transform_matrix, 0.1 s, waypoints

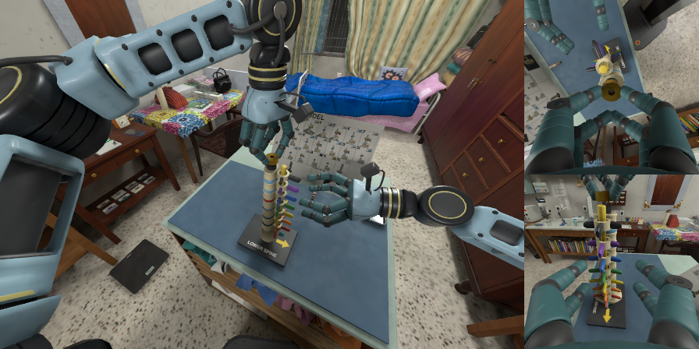R 412 -75 269, 26 92 -28, 96 -27 1, 63, tips 19 -40 131, 19 40 131, -19 40 131, -19 -40 131. L 440 33 363, 0 0 -100, -72 69 0, 18, tips 19 17 129, 19 -18 130, -19 -5 125, -19 4 124. Base. Camera 135 8 582, 73 8 -68, 11 -99 0
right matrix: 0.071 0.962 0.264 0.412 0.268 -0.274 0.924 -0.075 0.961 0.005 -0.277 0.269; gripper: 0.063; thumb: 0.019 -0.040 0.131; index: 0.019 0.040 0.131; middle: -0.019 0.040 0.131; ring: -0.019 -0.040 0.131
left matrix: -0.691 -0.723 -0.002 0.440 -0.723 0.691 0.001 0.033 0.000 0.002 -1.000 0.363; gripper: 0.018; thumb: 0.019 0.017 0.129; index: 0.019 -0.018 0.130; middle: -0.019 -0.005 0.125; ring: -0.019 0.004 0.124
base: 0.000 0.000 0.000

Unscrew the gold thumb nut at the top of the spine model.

right matrix: 0.072 0.962 0.264 0.413 0.268 -0.274 0.924 -0.075 0.961 0.005 -0.277 0.270; gripper: 0.064; index: 0.019 0.041 0.131; middle: -0.019 0.041 0.131; ring: -0.019 -0.041 0.131
left matrix: -0.346 -0.938 -0.002 0.433 -0.938 0.346 0.002 0.036 -0.001 0.003 -1.000 0.365; gripper: 0.004; thumb: 0.019 -0.019 0.106; index: 0.019 0.032 0.085; middle: -0.019 0.030 0.093; ring: -0.019 -0.031 0.092
base: 0.001 -0.001 0.000
